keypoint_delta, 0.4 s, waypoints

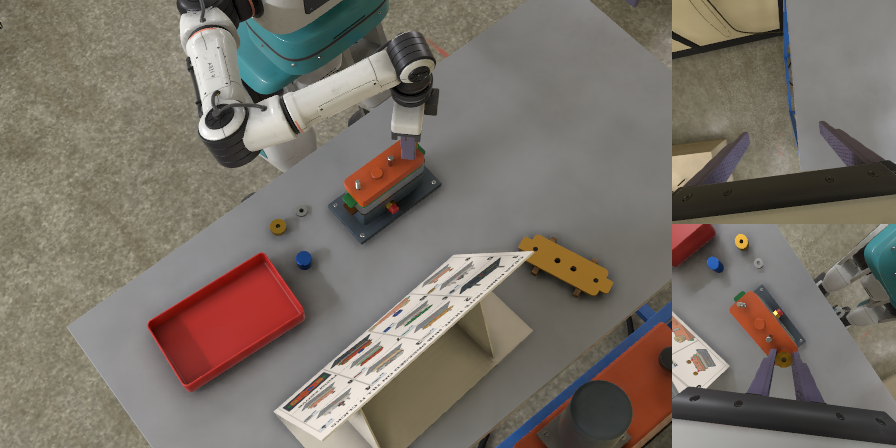R 43 1515 885, 0 100 0, 14 0 99, 29. L 512 1504 1215, 0 100 0, -76 0 -65, 128. Base. Camera 2562, -5 90 43, 100 6 0

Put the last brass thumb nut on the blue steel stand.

R500496500503499526494499472 L500499500 B500500500
